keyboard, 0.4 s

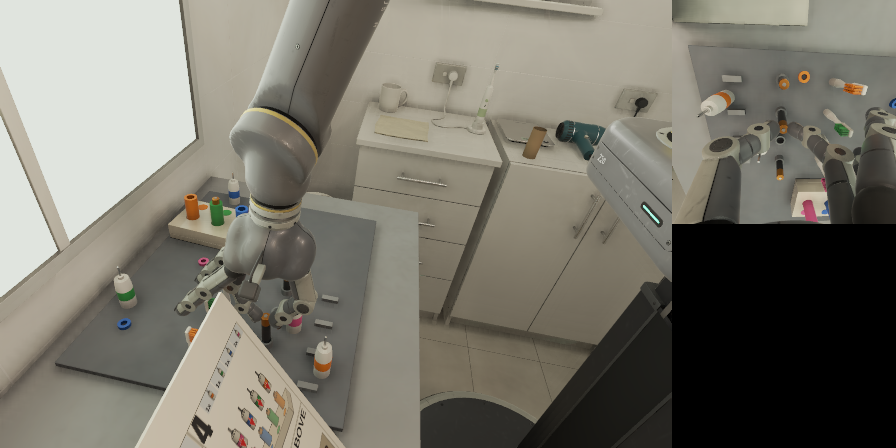R -61 439 379, -7 100 1, -98 -7 18, 9, tips 0 -18 175, 30 111 168, 0 14 178, -30 112 167. Base. Camera 523, 6 58 81, 100 -10 0

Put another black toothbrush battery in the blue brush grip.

> a14 r41 w39 q8 x9 index 0 -3 2 ring 0 -8 4
